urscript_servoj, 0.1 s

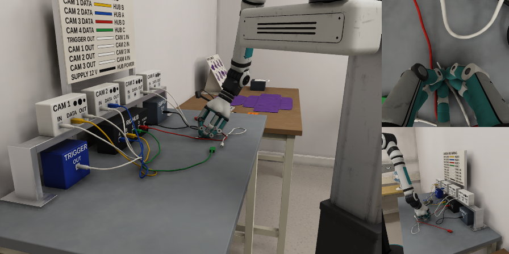R joints 10 75 86 62 38 32, 592 46 18, 8 54 -84, -12 -83 -55, 9, tips 0 -11 144, 12 -5 145, 10 8 146, -11 8 146, -12 -5 146. Torso joints 930. Base. Camera -434 651 401, 84 -45 -29, -47 -88 0
servoj([0.1745, 1.3128, 1.4991, 1.0860, 0.6652, 0.5557])
rq_move(241)
set_thumb([0.000, -0.011, 0.144])
set_index([0.012, -0.005, 0.145])
set_middle([0.010, 0.008, 0.146])
set_ring([-0.011, 0.008, 0.146])
set_little([-0.012, -0.005, 0.146])
set_torso([0.930])
set_base([0.000, 0.000, 0.0000])

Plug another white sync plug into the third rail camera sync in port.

servoj([0.1910, 1.3201, 1.4871, 1.0669, 0.6708, 0.5599])
rq_move(255)
set_thumb([0.000, -0.012, 0.144])
set_index([0.011, -0.004, 0.144])
set_middle([0.005, 0.007, 0.144])
set_ring([-0.006, 0.007, 0.144])
set_little([-0.010, -0.003, 0.144])
set_base([0.000, 0.000, 0.0001])
